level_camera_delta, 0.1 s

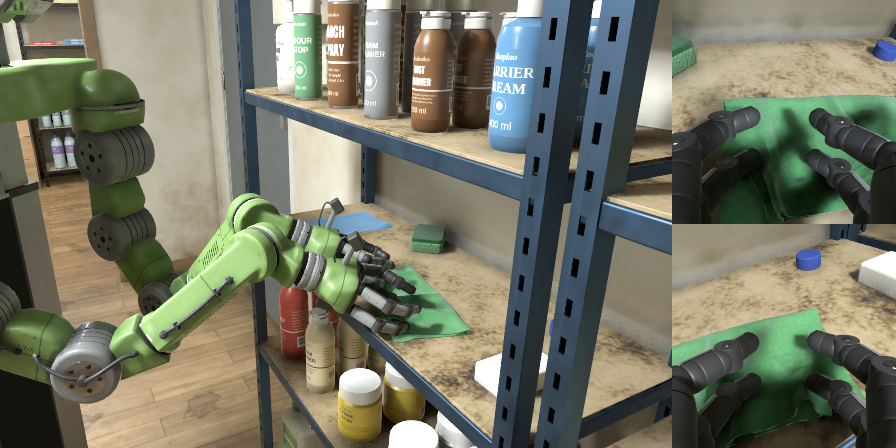R 110 422 775, 91 40 6, 1 11 -99, 36, tips 18 -26 146, 18 26 147, -18 25 146, -18 -27 147. L 82 422 921, 92 40 3, 8 -11 -99, 36, tips 18 26 147, 18 -26 147, -18 -26 146, -18 26 147. Camera 452, 0 34 94, 100 0 0

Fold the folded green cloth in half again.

R500503495500501500499t500500500i500500500m500500500r500500500 L498501503500500500499t500500500i500501500m500500500r500500500
